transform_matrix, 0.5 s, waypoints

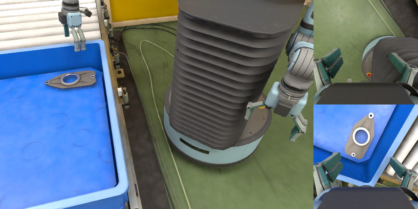R 232 -626 467, 15 -10 -98, -35 -93 5, 120. L 266 212 475, 0 0 -100, 0 -100 0, 120. Camera 799 131 1011, -59 -34 -73, -51 86 1
right matrix: 0.924 -0.352 0.149 0.232 -0.339 -0.935 -0.105 -0.626 0.176 0.046 -0.983 0.467; gripper: 0.120
left matrix: 1.000 0.000 0.000 0.266 0.000 -1.000 0.001 0.212 0.000 -0.001 -1.000 0.475; gripper: 0.120

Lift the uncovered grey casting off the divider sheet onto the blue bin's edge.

right matrix: 0.623 -0.732 0.275 0.302 -0.668 -0.681 -0.300 -0.626 0.407 0.004 -0.914 0.458
left matrix: 1.000 0.000 0.000 0.266 0.000 -1.000 0.000 0.212 0.000 0.000 -1.000 0.475
